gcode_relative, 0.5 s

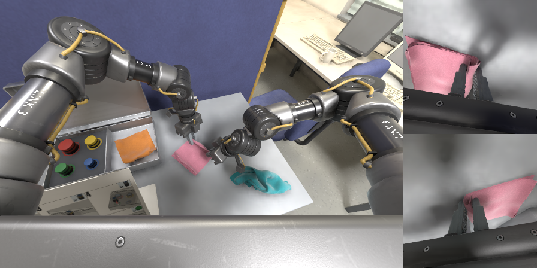R 412 -39 19, 26 45 -85, -77 63 10, 12. L 476 38 18, -21 -11 -97, 77 -63 -9, 14. Base. Head 0 56. Camera 121 0 598, 56 0 -83, 0 -100 0

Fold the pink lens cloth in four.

T1 G91 G1 X-0.8 Y0.8 Z3.1 A0.0 B0.0 C0.0 S6.5
T2 G91 G1 X-0.8 Y1.0 Z3.9 A0.0 B0.0 C0.0 S6.6
